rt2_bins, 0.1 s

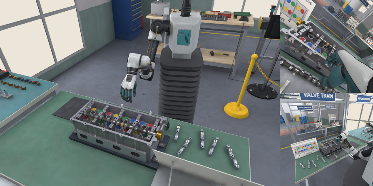R 494 -287 192, 0 4 -100, 97 -22 -1, 45, tips 15 17 124, 21 77 126, 4 77 125, -13 78 121, -28 79 109. Base. Camera 1386 -73 853, -81 -15 -57, -17 99 -3

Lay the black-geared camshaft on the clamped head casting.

0 127 128 109 128 127 127 136 128 128 128 128 128 128 128 128 128 128 128 128 128 128 128 128 128 128
